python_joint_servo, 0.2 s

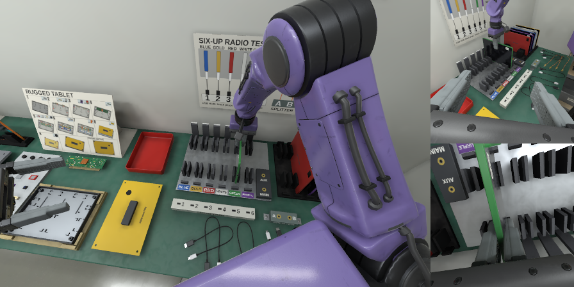R joints 140 -9 -11 106 35 -44 18, 489 -277 975, -1 1 -100, 48 88 0, 12. L joints 158 111 35 127 -18 -81 135, 385 221 1185, 13 -93 -33, -98 -7 -17, 94. Torso joints 817. Base. Head -21 52. Camera 121 -28 1525, 57 -22 -79, -36 -93 0
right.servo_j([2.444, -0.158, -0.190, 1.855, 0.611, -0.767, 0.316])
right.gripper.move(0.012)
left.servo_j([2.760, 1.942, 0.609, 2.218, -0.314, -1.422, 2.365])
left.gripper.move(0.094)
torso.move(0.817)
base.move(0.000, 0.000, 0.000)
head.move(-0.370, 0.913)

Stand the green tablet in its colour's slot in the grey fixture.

right.servo_j([2.383, -0.145, -0.184, 1.840, 0.605, -0.710, 0.291])
right.gripper.move(0.000)
left.servo_j([2.759, 1.945, 0.612, 2.219, -0.314, -1.425, 2.365])
